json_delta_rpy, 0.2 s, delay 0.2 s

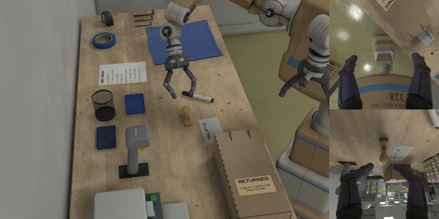R 323 -471 109, 39 52 -76, -78 63 3, 45, tips 0 -33 146, 0 29 146. L 347 -15 319, 0 0 -100, 0 -100 0, 126, tips 0 75 146, 0 -74 147. Camera 1243 212 1098, -56 -47 -68, -62 79 -4

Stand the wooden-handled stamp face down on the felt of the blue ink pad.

{"right": {"position": {"x": 0.2, "y": -0.7, "z": -2.7}, "rotation": {"roll": 0.2, "pitch": -1.0, "yaw": 1.0}, "grip": 0.41}}
